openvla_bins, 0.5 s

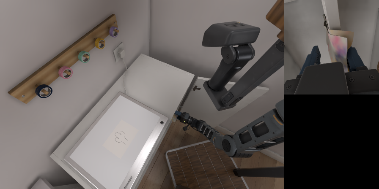R 253 152 1060, -85 -36 39, 13 57 81, 56. Camera 1446, -4 -52 -85

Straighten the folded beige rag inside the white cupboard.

142 132 116 128 128 128 151
